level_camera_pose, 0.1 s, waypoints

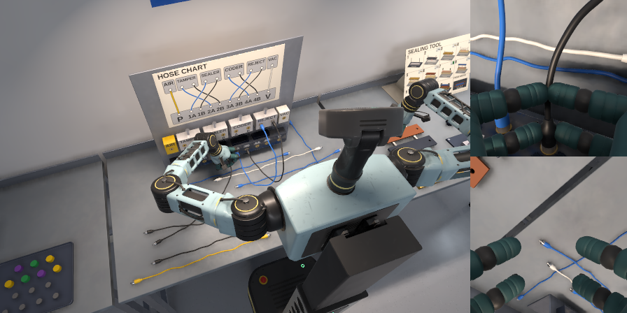R 589 893 790, -14 99 5, -37 0 -93, 40, tips 19 -28 112, 19 28 113, -19 28 112, -19 -28 113. L -59 1054 758, 39 91 16, -86 42 -29, 0, tips 19 6 108, 19 -7 108, -19 -12 107, -19 12 108. Base. Camera 1115, -3 80 60, 100 4 0
R647723447486599505463500407040t500500500i500500500m500500500r500500500 L485764439539591516414542471000t500500500i500500500m500500500r500500500 B500500500

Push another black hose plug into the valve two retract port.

R647723448486599505463500407040i500500499r500500499 L485763440539591515414542472001t500507500i500496499m500498500r500501499
